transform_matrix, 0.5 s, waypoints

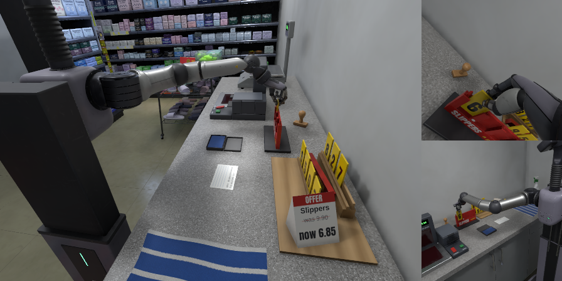R 415 -639 147, 3 -12 -99, -6 -99 12, 0, tips 12 33 104, 20 43 106, 5 44 105, -9 37 47. Base. Camera -490 -554 484, 84 21 -50, 20 -98 -6
matrix: 0.998 -0.057 0.027 0.415 -0.053 -0.991 -0.120 -0.639 0.033 0.118 -0.992 0.147; gripper: 0.000; thumb: 0.012 0.033 0.104; index: 0.020 0.043 0.106; middle: 0.005 0.044 0.105; ring: -0.009 0.037 0.047
base: 0.000 0.000 0.000

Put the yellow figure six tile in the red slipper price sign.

matrix: 0.998 -0.056 0.027 0.414 -0.053 -0.991 -0.120 -0.638 0.034 0.118 -0.992 0.135; thumb: 0.018 0.067 0.083; index: 0.013 0.021 0.094; middle: 0.004 0.027 0.094
base: 0.000 0.000 0.001
